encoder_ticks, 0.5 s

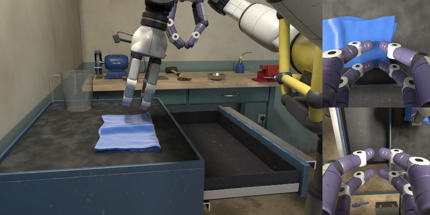R joints 124 42 -87 110 128 -97 58, 500 -196 1213, -3 15 -99, 96 28 1, 8, tips 29 -16 234, 29 17 235, -29 16 234, -29 -17 234. L joints 124 16 -108 104 -74 79 8, 637 40 1030, 23 8 -97, 27 -96 -2, 13, tips 29 19 234, 29 -19 234, -29 -19 234, -29 19 234. Torso joints 565. Camera 404 945 1242, 16 -96 -24, -99 -16 0
3462,2525,1055,3304,3502,949,2706,8,29,-16,234,29,17,235,-29,16,234,-29,-17,234,3455,2229,822,3234,1204,2945,2140,13,29,19,234,29,-19,234,-29,-19,234,-29,19,234,565

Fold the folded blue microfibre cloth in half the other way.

3461,2521,1060,3297,3505,931,2681,8,29,-16,234,29,17,234,-29,16,234,-29,-17,234,3446,2213,807,3242,1189,2920,2158,14,29,20,234,29,-20,234,-29,-20,234,-29,20,234,565
